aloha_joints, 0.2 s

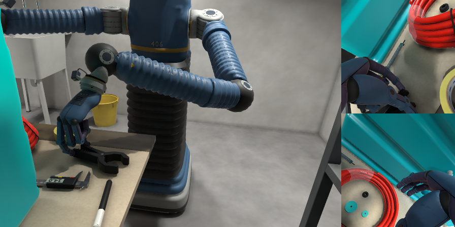R joints 95 56 -69 99 66 -80 41, 826 -361 205, 0 0 -100, 100 0 0, 116, tips 15 -27 139, 23 111 142, 6 111 142, -11 111 137. L joints 74 16 -60 89 39 -83 41, 855 -66 23, -1 0 -100, -96 29 1, 22, tips 15 -13 144, 17 -64 141, 6 -36 72, -9 -33 61. Torso joints 230. Camera 1383 234 379, -91 -11 -41, -14 99 4
[1.297, 0.284, -1.040, 1.545, 0.689, -1.441, 0.719, 0.19, 0.015, -0.013, 0.144, 0.017, -0.064, 0.141, 0.006, -0.036, 0.072, -0.009, -0.033, 0.061, 1.666, 0.975, -1.212, 1.733, 1.153, -1.395, 0.724, 1.00, 0.015, -0.027, 0.139, 0.023, 0.111, 0.142, 0.006, 0.111, 0.142, -0.011, 0.111, 0.137, 0.230]

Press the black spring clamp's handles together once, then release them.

[1.295, 0.284, -1.041, 1.546, 0.686, -1.439, 0.719, 0.06, 0.015, -0.024, 0.145, 0.017, -0.050, 0.136, 0.007, -0.035, 0.075, -0.009, -0.032, 0.065, 1.666, 0.975, -1.212, 1.733, 1.153, -1.395, 0.724, 1.00, 0.015, -0.027, 0.139, 0.023, 0.111, 0.142, 0.006, 0.111, 0.142, -0.011, 0.111, 0.137, 0.230]
